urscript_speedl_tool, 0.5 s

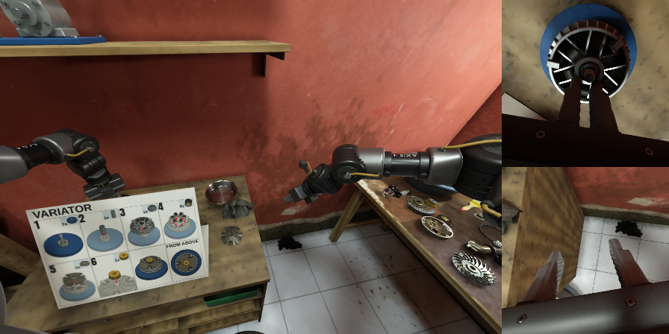R 171 519 453, -26 87 43, 86 0 51, 55. L -549 550 446, 0 100 0, 73 0 68, 11. Base. Camera 622, 0 63 78, 100 0 0

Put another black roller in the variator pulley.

speedl(in_tool([0.000, 0.000, 0.000, 0.00, 0.00, 0.00]), a=5) # right
rq_move(127) # right
speedl(in_tool([0.000, 0.002, -0.003, 0.00, 0.00, 0.00]), a=5) # left
rq_move(194) # left
set_base([0.000, 0.000, 0.000])
